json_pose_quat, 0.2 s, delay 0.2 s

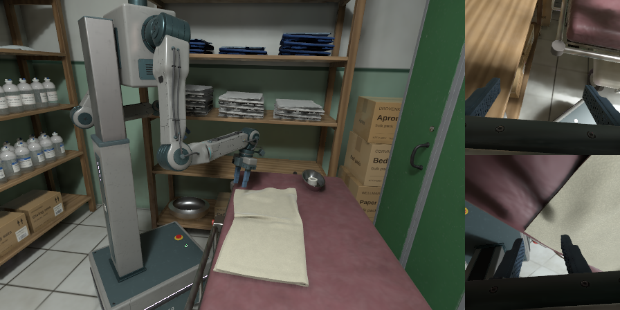R 322 -329 722, -25 -5 -97, 0 -100 5, 48. L 313 146 840, 57 -45 -69, -62 -78 0, 110. Camera -334 -1102 1199, 58 74 -33, 79 -61 2
{"right": {"position": [0.322, -0.329, 0.722], "rotation": [0.024, 0.992, -0.005, -0.124], "gripper": 0.048}, "left": {"position": [0.313, 0.146, 0.840], "rotation": [0.131, 0.866, -0.304, 0.375], "gripper": 0.110}}

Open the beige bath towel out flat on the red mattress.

{"right": {"position": [0.320, -0.322, 0.695], "rotation": [0.034, 0.985, -0.006, -0.171]}, "left": {"position": [0.313, 0.145, 0.840]}}
